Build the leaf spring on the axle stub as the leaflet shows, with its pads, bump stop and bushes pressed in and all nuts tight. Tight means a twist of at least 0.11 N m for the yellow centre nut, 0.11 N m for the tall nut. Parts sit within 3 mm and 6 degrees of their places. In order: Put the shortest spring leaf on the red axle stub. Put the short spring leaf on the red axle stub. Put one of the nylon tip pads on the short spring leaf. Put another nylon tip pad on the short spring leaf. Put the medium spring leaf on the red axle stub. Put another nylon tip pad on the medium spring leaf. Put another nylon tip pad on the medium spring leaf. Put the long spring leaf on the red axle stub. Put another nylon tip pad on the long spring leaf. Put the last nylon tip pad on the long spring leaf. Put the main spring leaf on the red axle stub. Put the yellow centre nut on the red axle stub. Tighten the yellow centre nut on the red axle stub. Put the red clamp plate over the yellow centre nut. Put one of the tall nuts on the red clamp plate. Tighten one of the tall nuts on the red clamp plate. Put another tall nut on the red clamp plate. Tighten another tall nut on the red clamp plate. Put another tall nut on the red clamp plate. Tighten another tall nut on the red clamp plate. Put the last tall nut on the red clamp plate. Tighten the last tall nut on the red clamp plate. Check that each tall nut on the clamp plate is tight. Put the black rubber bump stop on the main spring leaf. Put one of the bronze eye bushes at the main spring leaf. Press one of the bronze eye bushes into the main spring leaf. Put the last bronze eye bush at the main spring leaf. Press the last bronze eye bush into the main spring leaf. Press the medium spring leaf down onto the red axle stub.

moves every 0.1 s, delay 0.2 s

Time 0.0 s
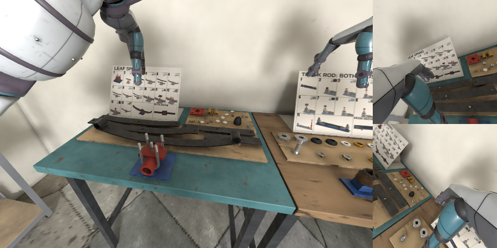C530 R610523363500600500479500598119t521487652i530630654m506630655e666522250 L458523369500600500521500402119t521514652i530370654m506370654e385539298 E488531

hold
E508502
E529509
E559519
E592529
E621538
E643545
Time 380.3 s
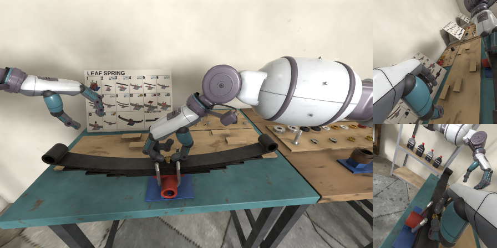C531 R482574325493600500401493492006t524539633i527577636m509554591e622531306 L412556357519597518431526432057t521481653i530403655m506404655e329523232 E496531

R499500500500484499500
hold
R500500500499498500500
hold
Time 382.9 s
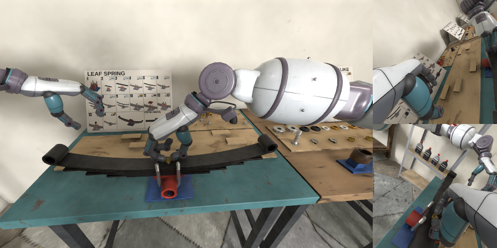C531 R482574326493600499401493489002t524541633i527573634m509554589e620532307 L412556357519596518431526432057t521481653i530403655m506404655e329523233 E496531

R500500500501520500500
R501499500501516501500t502506498i501495498m500500498
R500500500500508501500t501507497i500494497m500500498
Ri501493497
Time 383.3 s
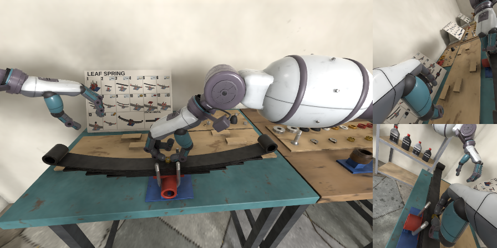C531 R482574326494600501402494518002t524542633i527573635m509554588e624527304 L412557357519596518431526432057t521481653i530403655m506404655e329523232 E496531

Rt501508497m500500499
hold
Rt501504498i501496498
Rt500500499i499500500
Rt500499500i500501500
Rt500499500
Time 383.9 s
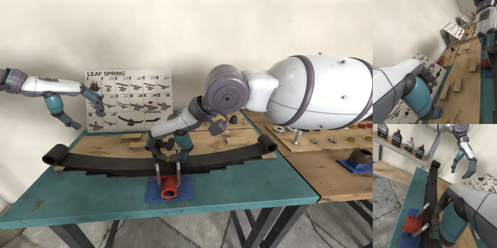C531 R482574326493600501403493525002t524541633i527573635m509554586e624526303 L412557357519597518431526432057t521481653i530403655m506404655e329523232 E496531

Rt500499500i500502500
Rt500498500
Ri499502500
Rt500499500m500500501
R500500500500496500500m500500504
R500500500500488500500t500501500m500500505
R499500501500482500500m500500505
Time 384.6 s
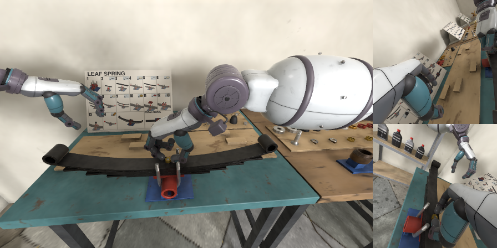C531 R482574326493600501403493524005t524539633i526576636m509554587e624526303 L412557357519597518431526432057t521481653i530403655m506404655e329523232 E496531

R499501501500480500500e492508507
R499500500500480500500
R499500500500480499500
R499500500500480499500
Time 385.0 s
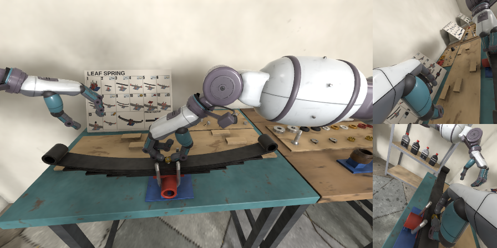C531 R482574326493600500400493499005t524540633i526576636m509554592e623529305 L412556357519597518431526432057t521481653i530403655m506404655e329522232 E496531

R499500500499480500500
R499500500499484500500
hold
hold
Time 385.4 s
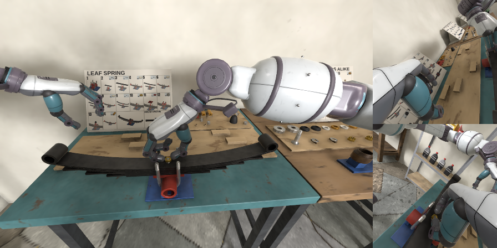C531 R482573325493600498405492471005t524540633i526576636m509554592e618534309 L412556357519597518431526432057t521481653i530403655m506404655e329522232 E496531

hold
Rt500499501i500498500m500500501
Rt500499500i501495500
Ri501495500
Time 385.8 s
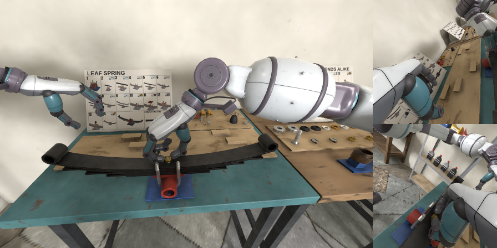C531 R482573325493600498406493467005t524540633i526576636m509554592e616535310 L412556357519597518431526432057t521481653i530403655m506404655e329523232 E496531

Ri501495500
Rt500504499i500497498m500500499
Rm500500498
Rt501505499i501497498m500500497
Rt501505499i501496498m500500497
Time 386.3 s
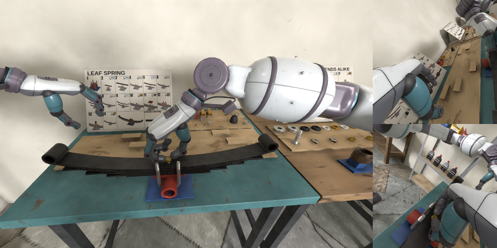C531 R482573325494600498406493468003t524539633i527572636m509554593e616535310 L412556357519596518431526432057t521481653i530403655m506404655e329523232 E496531

Ri501495498m500500497
Rt501506498i501494497m500500497
Rm500500497
Rt501507498i501493497
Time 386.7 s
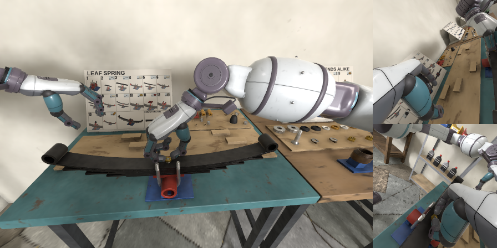C531 R482573325494600498406493468003t524540633i527573636m509554588e616535310 L412556357519597518431526432057t521481653i530403655m506404655e329523232 E496531

Rt501507497
Rt501508497i501492496m500500499
R500501500500501500500i501491496
R500501501500508500500t501509496m500500499e507493495
R500501501500515500500
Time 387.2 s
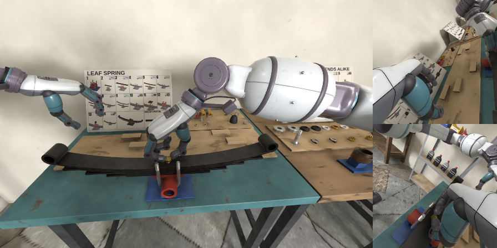C531 R482573325494600498406493468003t524540633i527573636m509554586e616535310 L412556357519597518431526432057t521481653i530403655m506404655e329523232 E496531

R500501500500519500500t501510496i502490495m500500499
R500501500500520500500
R501501500500521501500t501512495i502489494m500501498e512486489
R501502500501521501500 Le500502500
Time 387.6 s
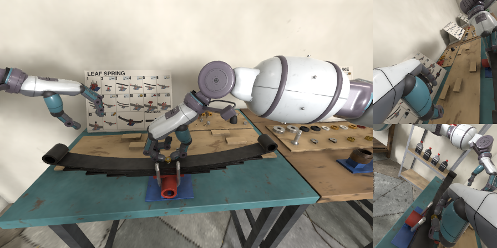C531 R482574326494600499401494489003t524540633i527573636m509554585e619532308 L412556357519596518431526432057t521481653i530403655m506404655e329523233 E496531

R501502499501520500500e509487492
R501502499500519500500t501513494i502488494m500500499
R500502499500512500500t502513494i502487493m500500499
hold
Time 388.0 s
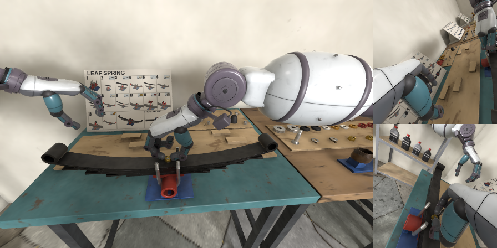C531 R482573325494600501402493518003t523540633i527573636m509555583e623526304 L412556357519596518431526432057t521481653i530403655m506404655e329523232 E496531

R500502500t503515493i503486492m500500499
R500502500500500500500
Rt502512495i502489494m500500499
Rt500504498i500496498
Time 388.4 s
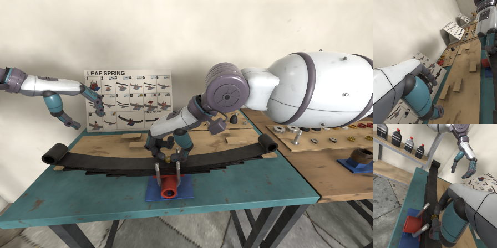C531 R482573325493600502404493525003t523540633i527573636m509555582e624524303 L412556357519597518431526432057t521481653i530403655m506404655e329522232 E496531

Rt500499500i499500500m500500501
R500503500i500501500m500500501
Rt500498500
Ri500502500
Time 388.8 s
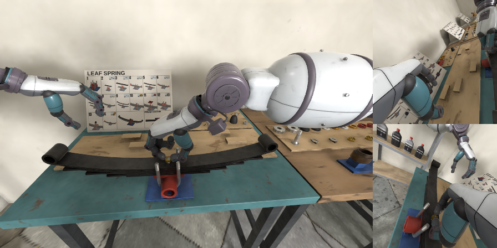C531 R482573326493600502404493526003t523540633i527573636m509555582e624525303 L412556357519597518431526432057t521481653i530403655m506404655e329522232 E496531

Rt500498500i500502500
Rt500498500i500502500
R500500500500499500500t500499500
R500499500500492500500
R499499501500484500500t501502500i500501500m500499505e496505504
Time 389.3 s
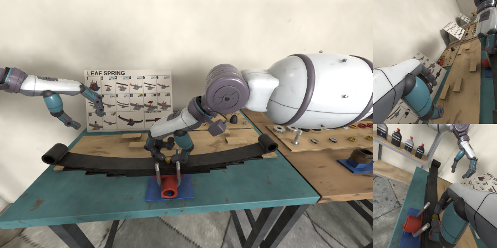C531 R482574325493600502404493525007t523538633i527576636m509555583e624525303 L412556357519597518431526432057t521481653i530403655m506404655e329522232 E496531

R499500501500480500500m500500507
R499501501500480500500m500500507
R499501500499480500500m500500505
R499500500499480500500m500500503
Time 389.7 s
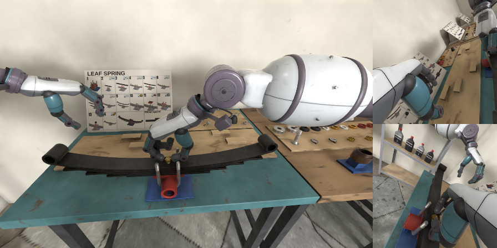C531 R482574326493600501400493507006t524539633i527577636m509554587e623527305 L412556357519597518431526432057t521481653i530403655m506404655e329522232 E496531

R499500501500480500500m500500502e487510510
R500499501500481500500 Le500504501
R500500500499488499500
hold
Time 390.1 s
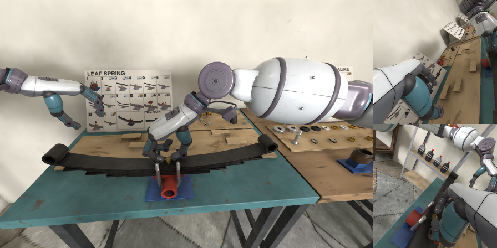C531 R482574326493600499403493478006t524539633i527577636m509555592e619533308 L412556357519597518431526432057t521481653i530403655m506404655e329522232 E496531

R500499501500499500500
R500500499500500500500
hold
R500500500
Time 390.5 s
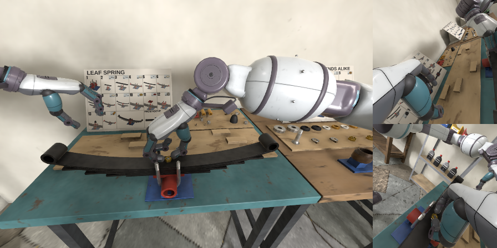C531 R482573325493600497406493467006t524539633i527577636m509555592e616534310 L412555357519596518431526432057t521481653i530403655m506404655e329522232 E496531

Rt500503500i500496500
Rt500505500i500495500
Ri500495500
Rt500499500i500499500
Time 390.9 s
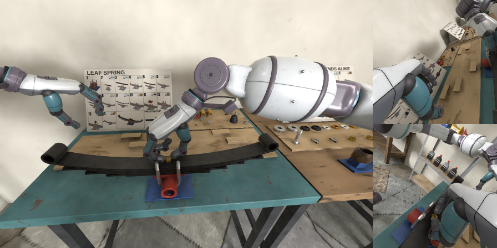C531 R482573325493600497406493467004t524540633i527575636m509555592e616534310 L412555357519597518431526432057t521481653i530403655m506404655e329522232 E496531

Rt501502498i501496497m500500499
Rm500500498
Rt500504498i501496498m500500497
Rt500504499
R500500500500504500500m500500497
R501501500500512500500m500500497e509490493
